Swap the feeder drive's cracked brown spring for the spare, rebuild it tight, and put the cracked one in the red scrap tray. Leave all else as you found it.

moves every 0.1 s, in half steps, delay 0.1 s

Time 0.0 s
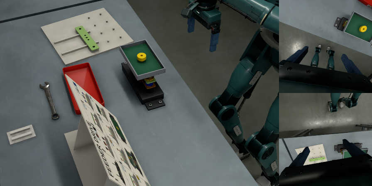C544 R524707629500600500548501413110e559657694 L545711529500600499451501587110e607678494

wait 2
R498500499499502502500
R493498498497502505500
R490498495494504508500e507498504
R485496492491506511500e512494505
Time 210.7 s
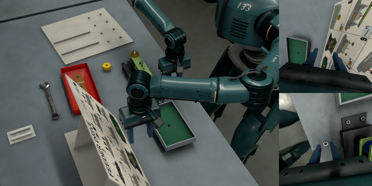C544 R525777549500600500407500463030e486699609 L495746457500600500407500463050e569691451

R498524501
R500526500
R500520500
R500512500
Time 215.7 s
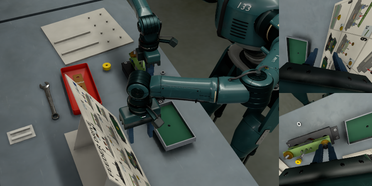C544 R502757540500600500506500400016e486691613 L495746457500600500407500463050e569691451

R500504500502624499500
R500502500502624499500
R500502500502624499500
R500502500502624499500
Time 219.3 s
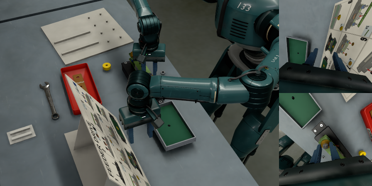C544 R502757540500600500401500486026e487688612 L495746457500600500407500463050e569691451

R500500500498380501500
R500500500500380500500e499504498
R500500500500380500500
R500500500499380498500
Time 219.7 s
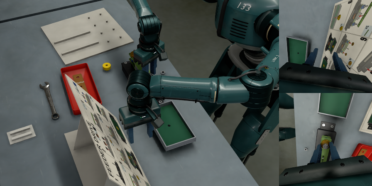C544 R502757540500600500447500415026e486689613 L495746457500600500407500463050e569691451

R500500500498380499500
R500500500498378501500e500502500
R500500500498380501500
R500498500500380500500
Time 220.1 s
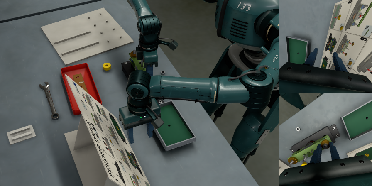C544 R502757540500600499530500405026e486691613 L495747457500600500407500463050e569691451

R500500500500380500500
R500500500498380501500
R500500500500388500474
R500500500500428500500e500498500
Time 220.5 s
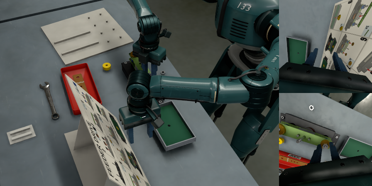C544 R502757540500600500592500460022e486693613 L495746457500600500407500463050e569691451

R500500500500472500500
R500500500
R500500500500508500500
R500500500500548500500
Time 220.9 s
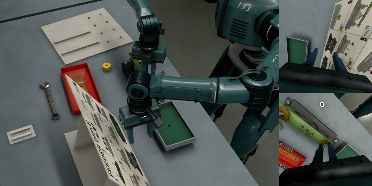C544 R502757540500600500595500470016e486692613 L495746457500600500407500463050e569691451

R500500500500592500500
R500500500502616499500
R500500500502620499500
R500500500502620499500e501488498
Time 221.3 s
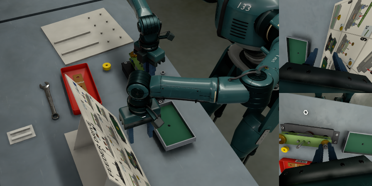C544 R503757540500600500549500413016e486692613 L495746457500600500407500463050e569691451

R500500500500620500500
R500500500502620501500
R498500501502620499500
R498500501502620499500
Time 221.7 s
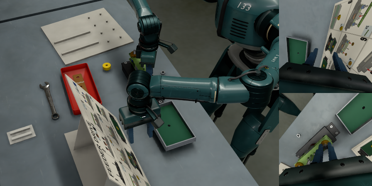C544 R502757540500600500465500406016e486690613 L495747457500600500407500463050e569691451

R498500501502622499500e502488499
R501500502502622501500
R501500502502620501500
R501500502502620499500
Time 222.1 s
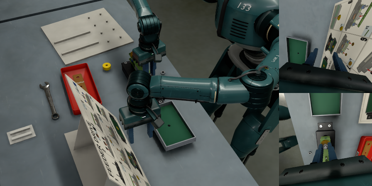C544 R502757540500600500406500466016e487688613 L495747457500600500407500463050e569691451

R501500502502620499500
R501500502502620499500e503486495
R501500502502620499500
R501500502502620499500
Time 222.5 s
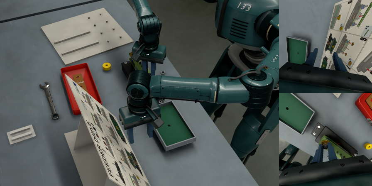C544 R502757540500600499414500550016e487686612 L495746457500600500407500463050e569691451

R501500502504620499500
R502500501504620499500e504484493
R502500501502620499500
R502500501502620499500
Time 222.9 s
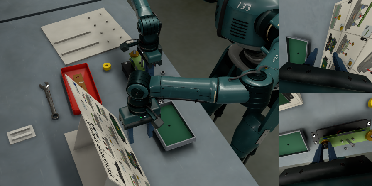C544 R502757540500600500483500599016e488684612 L495747457500600500407500463050e569691451

R502500501502620499500
R502500501502620499500
R502500499502612499500
R502500499502572499500
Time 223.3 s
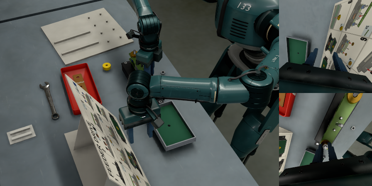C544 R502757540499600499563501577016e488682612 L495746457500600500407500463050e569691451

hold
hold
hold
R502500499501500498514
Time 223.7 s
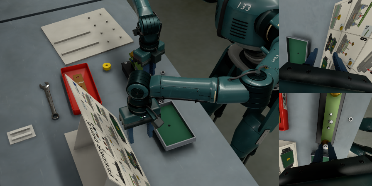C544 R502757540499600500572501569016e488681611 L495746457500600500407500463050e569691451

R502500499501500498510
hold
hold
R500500500498474501500e502494499
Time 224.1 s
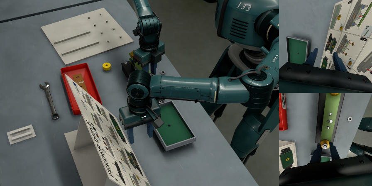C544 R502757540500600500573499569026e488682611 L495746457500600500407500463050e569691451

R500500500498428501500
R500500500498392501500
R498500501498380501500
R498500501500380500500
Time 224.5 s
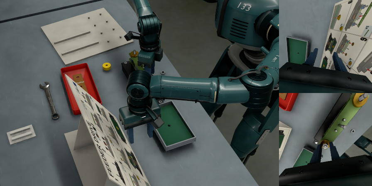C544 R502757540500600500514500599026e488683612 L495746457500600500407500463050e569691451

R500500500500380500500
R500500500498380501500e498510501
R500500500498380501500
R500500500498380501500
